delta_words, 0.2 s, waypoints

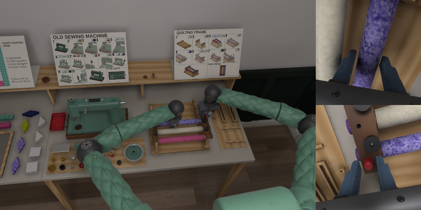R 337 1246 912, 0 100 0, -99 0 -11, 27. L 136 1294 885, -2 98 20, -11 -21 97, 41. Base. Camera 1391, 3 78 62, 100 -4 0

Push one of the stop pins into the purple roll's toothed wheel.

R right 10 up 18 away 14 L up 9 tipaway 0 open 5
